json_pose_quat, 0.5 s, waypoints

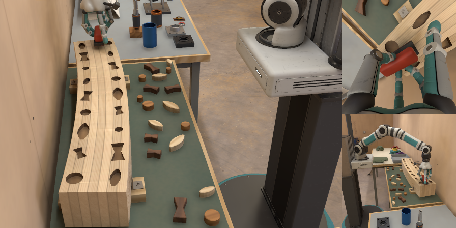R 630 -383 198, 0 0 -100, 100 -1 0, 28, tips 0 -25 146, 95 -31 143, 12 17 146, -13 17 146, -98 -32 142. Base. Camera 580 1144 826, -13 -82 -56, -99 15 0
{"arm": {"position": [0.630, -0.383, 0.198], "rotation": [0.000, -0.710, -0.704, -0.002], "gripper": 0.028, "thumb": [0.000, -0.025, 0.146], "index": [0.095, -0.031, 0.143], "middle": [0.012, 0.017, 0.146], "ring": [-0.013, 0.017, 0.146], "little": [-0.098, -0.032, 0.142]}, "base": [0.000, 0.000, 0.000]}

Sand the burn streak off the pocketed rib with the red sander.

{"arm": {"position": [0.574, -0.281, 0.205], "rotation": [0.000, -0.654, -0.756, 0.001], "gripper": 0.014, "thumb": [0.000, 0.002, 0.130], "index": [0.100, -0.032, 0.139], "middle": [0.011, -0.004, 0.136], "ring": [-0.012, -0.005, 0.136], "little": [-0.100, -0.032, 0.140]}}
